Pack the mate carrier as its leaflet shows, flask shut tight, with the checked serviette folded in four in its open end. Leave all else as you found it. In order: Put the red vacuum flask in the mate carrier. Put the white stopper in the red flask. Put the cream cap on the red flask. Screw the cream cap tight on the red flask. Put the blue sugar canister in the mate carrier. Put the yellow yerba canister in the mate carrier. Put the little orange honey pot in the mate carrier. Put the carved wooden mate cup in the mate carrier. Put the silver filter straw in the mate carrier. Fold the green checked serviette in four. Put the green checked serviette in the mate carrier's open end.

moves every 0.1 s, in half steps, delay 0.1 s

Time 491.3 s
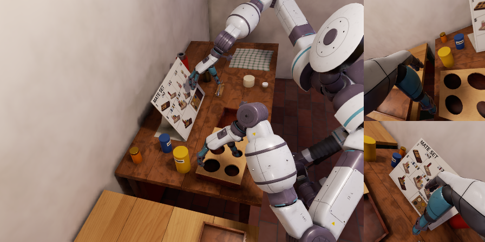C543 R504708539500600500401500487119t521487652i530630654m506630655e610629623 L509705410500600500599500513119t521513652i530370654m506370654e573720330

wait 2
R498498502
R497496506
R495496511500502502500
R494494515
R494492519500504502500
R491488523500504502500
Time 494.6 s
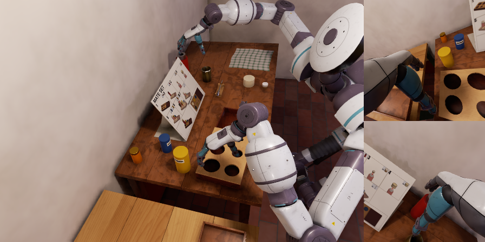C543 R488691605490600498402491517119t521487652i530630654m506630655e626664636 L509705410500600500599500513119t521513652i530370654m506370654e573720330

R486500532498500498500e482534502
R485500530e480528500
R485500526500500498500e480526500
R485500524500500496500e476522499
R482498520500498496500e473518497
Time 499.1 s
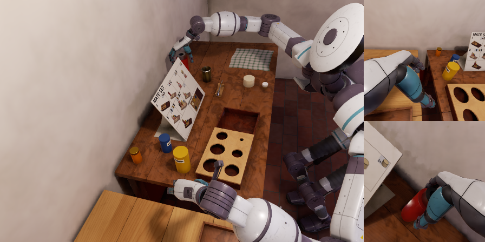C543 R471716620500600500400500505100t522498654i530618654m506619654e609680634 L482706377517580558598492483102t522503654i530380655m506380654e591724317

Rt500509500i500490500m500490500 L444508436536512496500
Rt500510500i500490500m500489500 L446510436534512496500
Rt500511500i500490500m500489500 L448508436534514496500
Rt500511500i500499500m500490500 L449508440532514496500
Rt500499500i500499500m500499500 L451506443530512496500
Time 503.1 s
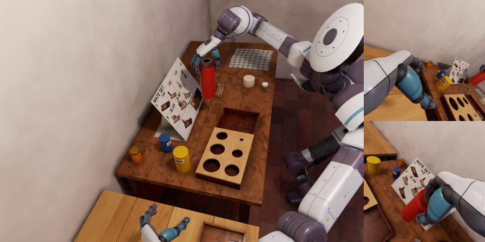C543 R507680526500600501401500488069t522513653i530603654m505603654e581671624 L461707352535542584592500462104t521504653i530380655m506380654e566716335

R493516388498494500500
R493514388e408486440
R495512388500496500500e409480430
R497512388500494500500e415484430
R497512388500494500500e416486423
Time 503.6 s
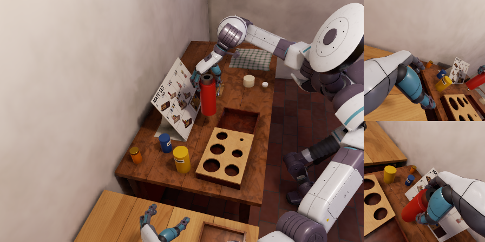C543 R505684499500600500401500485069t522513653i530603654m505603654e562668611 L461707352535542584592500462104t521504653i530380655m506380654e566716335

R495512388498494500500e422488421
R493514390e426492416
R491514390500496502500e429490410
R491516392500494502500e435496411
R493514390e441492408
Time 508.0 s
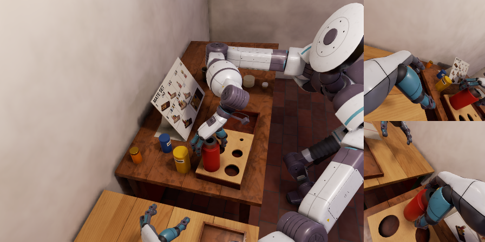C543 R502712429500600500403500474095t521500653i530615655m506616655e521673551 L461707352535542584592500462104t522504653i530380655m506380654e566716334

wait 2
R500484500
R500464502
R500442500
R500428498
R502422498502500500500e502452486
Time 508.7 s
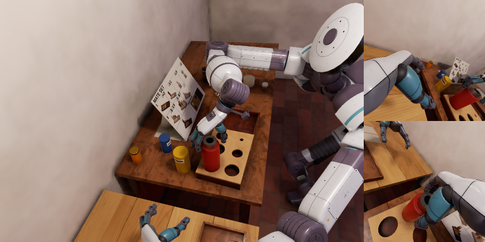C543 R502702429500600499403500474095t521500653i530615655m506616655e522668550 L461707352535542584592500462104t522504653i530380655m506380654e566716334

R502424498e505448487
R502438500
R502458500
R500480500
hold
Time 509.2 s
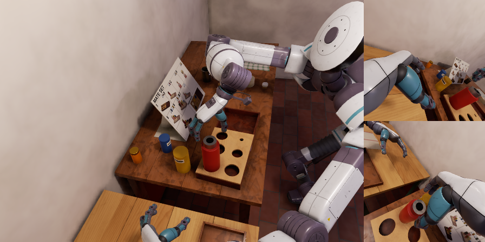C543 R503688429500600500403500474095t521500653i530615655m506616655e522660548 L461707352535542584592500462104t522504653i530380655m506380654e566715335

hold
hold
R500500502
B498503496
B495508489
B491515480
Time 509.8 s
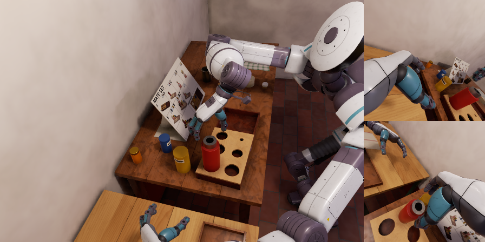C543 R503688429501600500403501475095t521500653i530615655m506616655e523659549 L460707353535542583592500461104t522504653i530380655m506380654e566715335

B487521472
B484526465
B482530460
B480533455
B479535452
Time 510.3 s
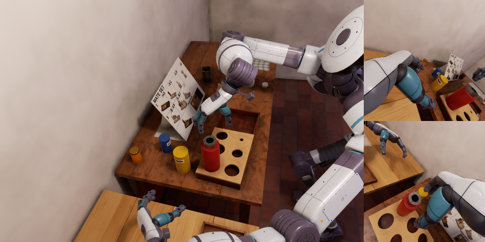C543 R508688437500600500401500487095t521500653i530615655m506616655e540660553 L457707367545542579587500450104t522504653i530380655m506380654e560715336

B478537450
B478538449
B479537450
B480535452
B481532456
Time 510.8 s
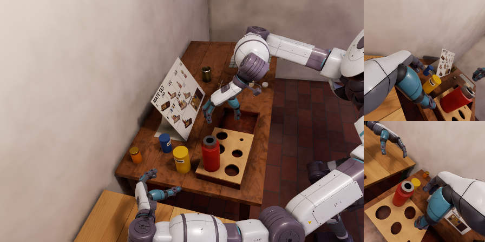C543 R520687449500600500400500507095t521500653i530615655m506616655e577660556 L455706391560542568575500434104t522504653i530380655m506380654e549715340

B483529461
B485524468
B488519475
B492513482
B496507490
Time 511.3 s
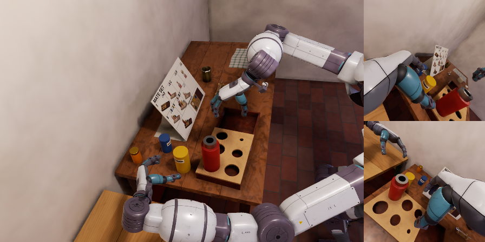C543 R527687455500600500402500518095t521500653i530615655m506616655e596660555 L456706403567542561567500426104t522504653i530380655m506380654e544715343

hold
hold
hold
hold
hold
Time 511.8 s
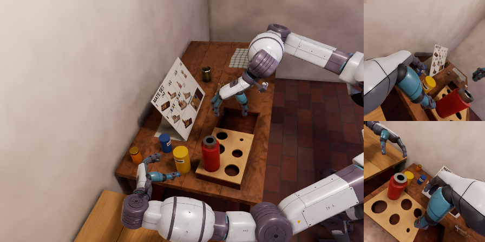C543 R527688456500600500402500518095t521500653i530615655m506616655e596660555 L456707405568542560567500426104t522504653i530380655m506380654e543715343

R510506517500506500500t500503500i500497500m500497500 L515504510502506498500
R521514538500514500500t500506500i500494500m500493500 L531506523504514496500
R533524560500522500500t500509500i500491500m500490500 L551512538505522491500
R541530578500528500500t500511500i500490500m500489500e544512547 L564512551505528489500
R549534587500532500500t500511500i500490500m500495500e555508554 L573516558507534487500
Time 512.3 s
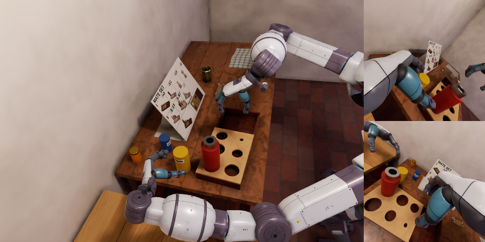C543 R533692467500600500406500533076t521509653i530606655m506606655e603662563 L466708411577537551556499417104t522504653i530380655m506380654e544720346

R551536591500534500500t500503500i500496500m500495500e567482556 L577516555507536487500
R551538591502534498500t500503500i500497500m500496500e571476554 L571518552507534487500e503524524
R553538592502534498500t500501500i500498500m500499500e574470550 L560518543507530487500e501508510
R553538590502534498500t501511499i500492499m500497499e574484548 L540522530505520491500e504502498
R553540592502534500500t500501500i500499500m500499500e572500546 L524528517e507510493
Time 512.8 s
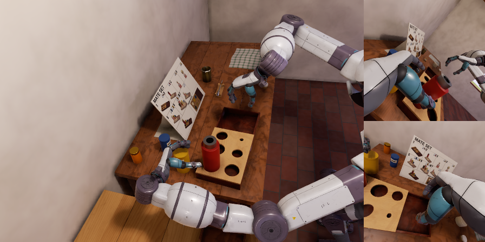C543 R546701489500600499418500558064t521515653i530599655m506601655e618659574 L483712422591527531532500405104t522504653i530380655m506380654e545725351

R551540593502534500500t500505500i500497500m500496500e573492540 L511520507
R551536593500534498500t500496500i500503500m500500501e577490537
R553534592500534498500e575506535
R555534594502534498500t500497500i500503500m500501500
R553536594502534498500
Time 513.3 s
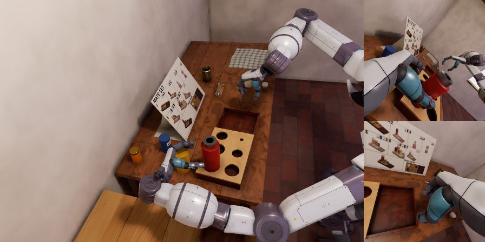C543 R561712516500600499443500582061t521517653i530599654m506599655e643660588 L485715423592526530531500405104t522504653i530380655m506380654e546727350

R549538593502534498500
R549538593502534500500e578528527
R552538595502534500500e581526525 L500500500
R552536595502534500500e581524521
R552536595502534498500e576526515
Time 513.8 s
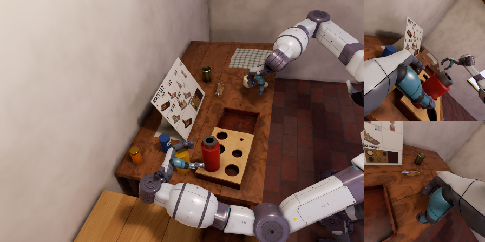C543 R574721538500600499468501595062t521517653i530599655m506599655e661667594 L485715423592526530531500405104t522504653i530380655m506380654e546727350

R552538595502534498500e578526513
R552538595502534500500e578522509
R552536595502534500500
R553536592500534500500
R551536587500534500500
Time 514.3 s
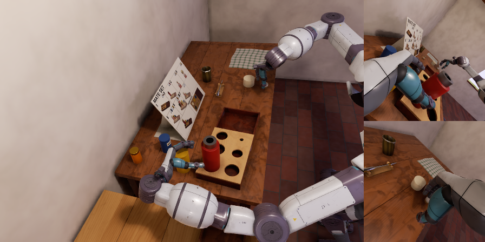C543 R587731564500600499499501600062t521517653i530599655m506599655e682673597 L485715423592526530531500405104t522504653i530380655m506380654e546728350

R544534579502530500500
R531526561502524500500
R521518542502516500500
R511508521502508500500
R505502505
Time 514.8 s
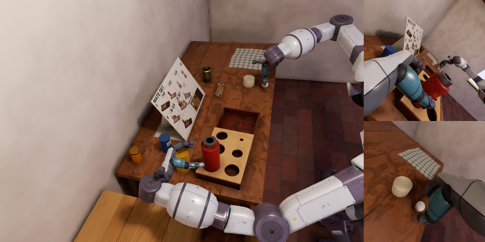C543 R597738580500600499521501598062t521517653i530599655m506599655e696678597 L485715423592526530531500405104t522504653i530380655m506380654e546728350

hold
hold
L517504506
L536510512
L552516516
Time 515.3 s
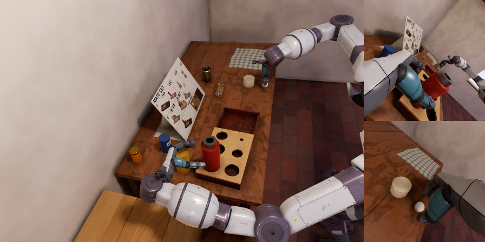C543 R597738581500600500521500598062t521517653i530599655m506599655e697678597 L489716425592526530531500405104t522504653i530380655m506380654e548731348

L560516517
L554516516
L542514511
L521508508
hold
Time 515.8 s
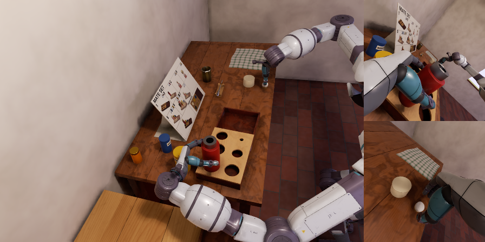C543 R597738580500600500521500598062t521517653i530599655m506599655e697678597 L500720428592526530531500405104t522504653i530380655m506380654e555739342

L500500500
Lt500499500i500501500m500502500
Lt500495500i500505500m500505500
Lt500492500i500508500m500508500
Lt500490500i500510500m500510500
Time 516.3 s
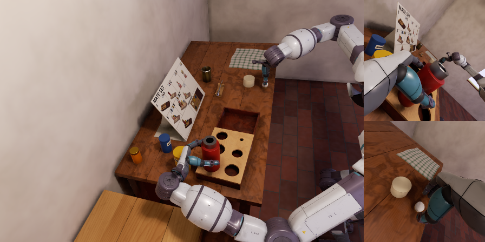C543 R597738580500600500521500598062t521517653i530599655m506599655e697678597 L501720428592526530531500405097t522501654i530383655m506383654e555740342

Lt500490500i500510500m500511500
Lt500489500i500511500m500511500
Lt500490500i500511500m500511500
Lt500501500i500499500m500501500
Lt500491500i500505500m500503500
Lt501478498i500512499m500506499
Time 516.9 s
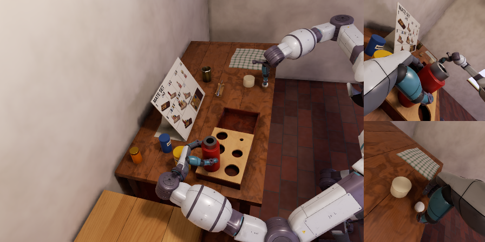C543 R597738580500600500521500598062t521517653i530599655m506599655e697678597 L501720428592526530531500405075t522491654i530395655m506395655e555740342

Lt501469496i500520498m500510498
Lm500511498
Lt502469495i499522497m500514497
Lm500514498
hold
R500502500
R500520502
R502538502
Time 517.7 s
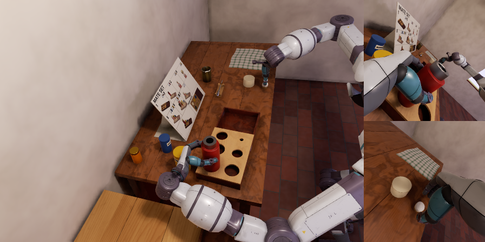C543 R597739580500600500521500598062t521517653i530599655m506599655e697678597 L501720428592526530531500405071t522488653i530397654m506396654e555740342

R504544502e496502498
R504538500
R502520500500500500500
hold
hold
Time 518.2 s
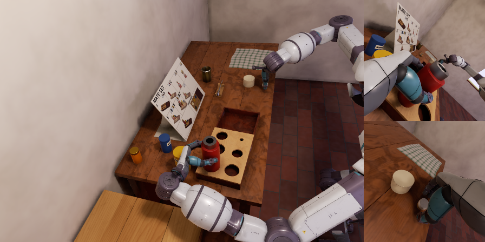C543 R598747581500600500521500598062t521517653i530599655m506599655e696679597 L501720428592526530531500405071t522488653i530397654m505396654e555740342

Rt500502500i500498500m500498500
Rt500506500i500495500m500494500
Rt500509500i500492500m500491500
Rt500511500i500490500m500490500
Rt500511500i500489500m500490500
Rt500510500i500489500m500489500
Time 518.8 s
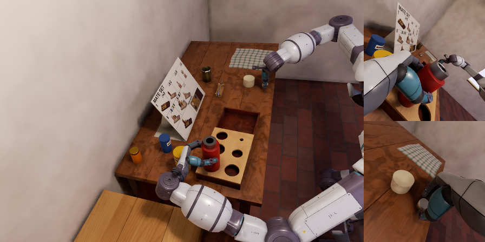C543 R598747581500600500521500598041t522527653i530589655m506589655e696679597 L501720428592526530531500405071t522488653i530397654m505396654e555740342

Rt500510500i500489500m500489500
Rt500506500m500494500
Rt500505499i500496499m500499499
Rt501517495i500490496m500496497
Rt503528491i500484494m500492496
